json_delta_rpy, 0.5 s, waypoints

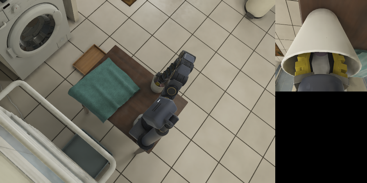R 119 -260 723, 16 0 -99, 0 100 0, 26. Camera 23 353 2083, 11 -33 -94, -77 -62 13

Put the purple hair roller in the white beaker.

{"arm": {"position": {"x": 0.1, "y": -0.1, "z": -2.3}, "rotation": {"roll": -0.1, "pitch": 0.0, "yaw": 0.0}, "grip": 0.45}}
